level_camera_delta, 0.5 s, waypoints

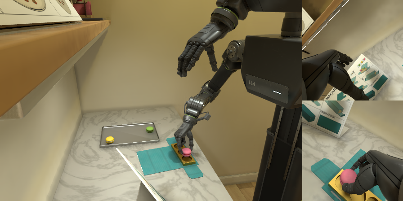R 141 531 749, 16 94 -30, -89 0 -46, 22, tips 13 14 104, 13 61 105, 5 37 52, -9 35 47, -18 35 43. L 119 127 523, 0 100 0, 94 0 33, 81, tips 13 10 103, 18 -89 104, 3 -90 105, -11 -90 102, -24 -88 86. Base. Camera 1408, -1 37 93, 100 2 0

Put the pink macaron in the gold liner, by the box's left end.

R502526496500500500501t500499500i500501500m500500500r500500500l500500500 L500500500500500500500
